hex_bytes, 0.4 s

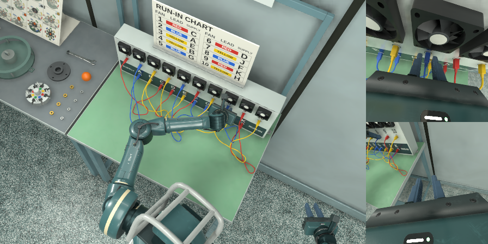R 556 1384 301, 0 53 85, 100 0 -1, 24. L 258 1437 746, 33 70 63, 89 1 -46, 24. Base. Camera 1593, 4 90 43, 100 -4 0

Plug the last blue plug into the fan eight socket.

800800800800800800C777DB7A47067E37EA80BC8D800800800
